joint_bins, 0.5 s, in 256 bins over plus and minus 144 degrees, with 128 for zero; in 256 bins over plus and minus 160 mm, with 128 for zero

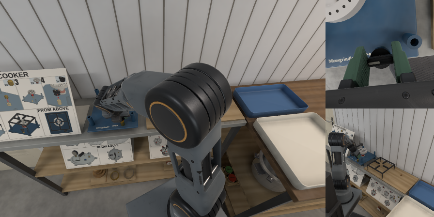R joints -20 8 120 -30 35 62, 483 99 903, 42 -15 -89, -34 -94 -1, 35. Torso joints 380. Base. Head -27 47. Camera 11 130 1408, 61 -31 -73, -45 -89 0

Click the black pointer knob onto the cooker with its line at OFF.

128 130 129 126 126 131 68 128 128 128 128 128 128
